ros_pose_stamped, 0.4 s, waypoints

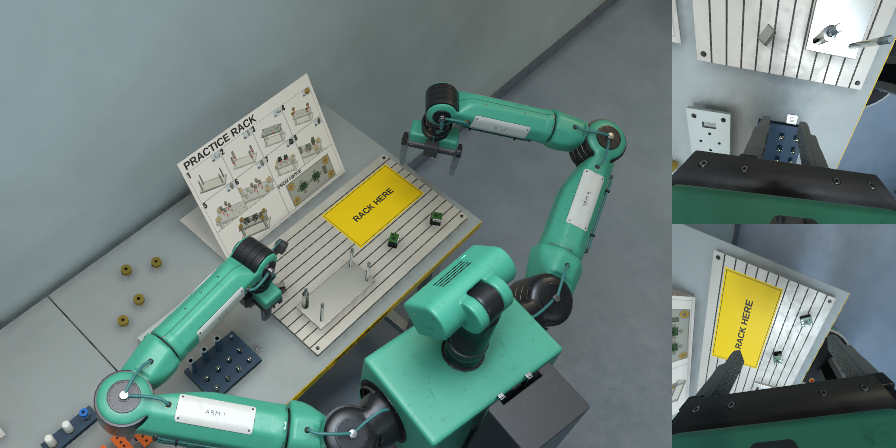R 513 -326 194, 0 1 -100, -76 -65 -1, 110. L 455 199 104, 0 -1 -100, -99 -17 1, 36. Base. Camera -269 593 1616, 44 -36 -82, -59 -81 4
right_pose: {position: {x: 0.5128, y: -0.3258, z: 0.1936}, orientation: {x: -0.907, y: 0.421, z: -0.001, w: 0.003}}
right_gripper: {position: 0.1100}
left_pose: {position: {x: 0.4545, y: 0.1986, z: 0.1040}, orientation: {x: 0.766, y: -0.643, z: 0.001, w: 0.004}}
left_gripper: {position: 0.0356}
base: {forward: 0.0000, left: 0.0000, turn_left: 0.000}

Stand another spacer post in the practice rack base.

left_pose: {position: {x: 0.4641, y: 0.2916, z: 0.0849}, orientation: {x: 0.766, y: -0.643, z: 0.000, w: 0.003}}
base: {forward: -0.0002, left: -0.0003, turn_left: 0.000}
